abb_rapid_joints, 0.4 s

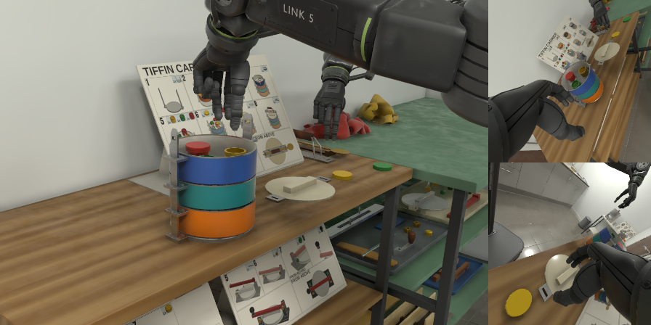R joints 40 76 -58 106 112 -59 -70, 407 -288 119, 0 3 -100, 9 100 3, 54, tips 13 6 104, 20 73 105, 5 73 105, -8 34 56, -17 33 50. L joints 66 59 -57 98 96 -70 -28, 531 232 254, 0 0 -100, -48 88 0, 46, tips 13 -10 105, 20 -69 105, 6 -69 105, -8 -34 56, -18 -33 50. Torso joints 790. Base. Camera 366 941 414, 19 -94 -29, -98 -21 3
T_ROB_R: MoveAbsJ [40.4,75.9,-58.0,106.4,111.5,-58.9,-70.1], vmax, fine, tool0;
T_ROB_R: g_MoveTo 54.4;
T_ROB_R: Set_thumb [12.6,5.7,104.2];
T_ROB_R: Set_index [19.7,72.6,105.3];
T_ROB_R: Set_middle [5.5,72.9,105.4];
T_ROB_R: Set_ring [-8.2,33.7,55.6];
T_ROB_R: Set_little [-17.5,32.9,50.0];
T_ROB_L: MoveAbsJ [66.1,58.6,-57.4,97.6,95.9,-70.3,-28.0], vmax, fine, tool0;
T_ROB_L: g_MoveTo 46.1;
T_ROB_L: Set_thumb [12.6,-10.1,104.5];
T_ROB_L: Set_index [20.1,-68.6,105.3];
T_ROB_L: Set_middle [5.7,-68.8,105.1];
T_ROB_L: Set_ring [-8.4,-34.2,55.6];
T_ROB_L: Set_little [-17.6,-33.0,50.2];
Set_torso [790.0];
Set_base [0.0,0.0,0.0];

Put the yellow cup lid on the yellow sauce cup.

T_ROB_R: MoveAbsJ [32.4,77.4,-59.8,100.0,116.2,-54.7,-84.6], vmax, fine, tool0;
T_ROB_R: g_MoveTo 54.1;
T_ROB_R: Set_thumb [12.6,6.0,104.2];
T_ROB_R: Set_index [20.2,73.2,105.3];
T_ROB_R: Set_middle [5.5,73.1,105.4];
T_ROB_R: Set_ring [-8.2,33.8,55.1];
T_ROB_R: Set_little [-17.3,33.0,50.0];
T_ROB_L: MoveAbsJ [66.2,58.5,-57.4,97.6,95.9,-70.3,-28.1], vmax, fine, tool0;
T_ROB_L: Set_thumb [12.5,-10.3,104.5];
T_ROB_L: Set_index [20.1,-68.8,105.3];
T_ROB_L: Set_little [-17.4,-33.1,50.3];
Set_base [0.0,-0.1,0.0];
